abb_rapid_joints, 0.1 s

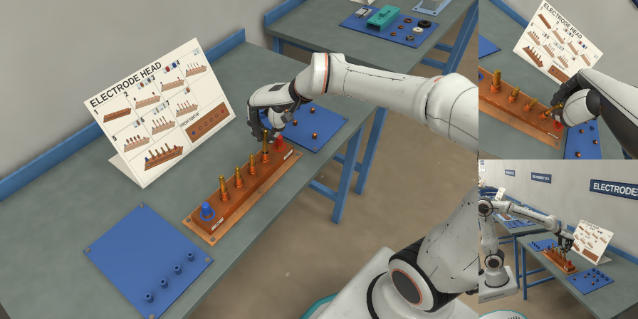R joints 14 -10 121 16 39 -48, 568 -48 137, 6 2 -100, 99 13 6, 5, tips 21 53 176, 34 78 178, 9 79 178, -14 61 79, -31 59 72. Torso joints 408. Base. Camera 46 449 826, 54 -41 -73, -66 -75 -7
MoveAbsJ [14.0,-10.2,120.6,15.7,39.2,-48.2], vmax, fine, tool0;
g_MoveTo 4.7;
Set_thumb [21.4,52.5,176.5];
Set_index [33.6,78.1,177.6];
Set_middle [8.7,79.0,177.9];
Set_ring [-14.2,60.7,79.2];
Set_little [-31.1,59.0,71.7];
Set_torso [407.8];
Set_base [0.0,0.0,0.0];

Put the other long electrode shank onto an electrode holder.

MoveAbsJ [13.7,-10.3,120.8,15.1,38.6,-47.5], vmax, fine, tool0;
g_MoveTo 0.0;
Set_thumb [21.2,62.7,173.4];
Set_index [32.2,72.4,175.5];
Set_middle [8.5,73.6,175.6];
Set_ring [-14.4,61.1,78.7];
Set_little [-30.3,58.3,72.5];
Set_base [0.1,-0.2,0.0];
